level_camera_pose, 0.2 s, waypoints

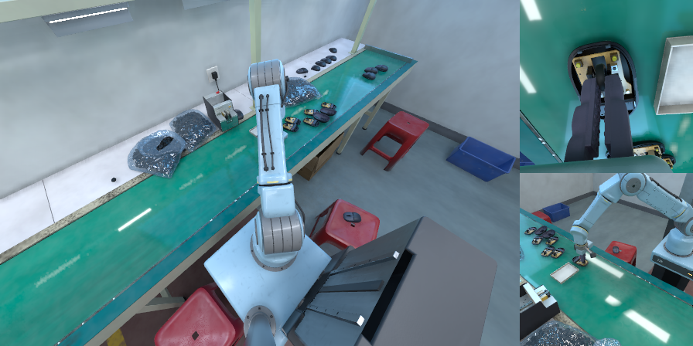R 72 690 701, 0 100 0, -77 0 64, 5. Base. Head -44 55. Camera 732, 0 82 57, 100 0 0
R518672425500600500423500564005 B500500500 E500500

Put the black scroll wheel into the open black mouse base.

R518674425500600500423500564000 E500499
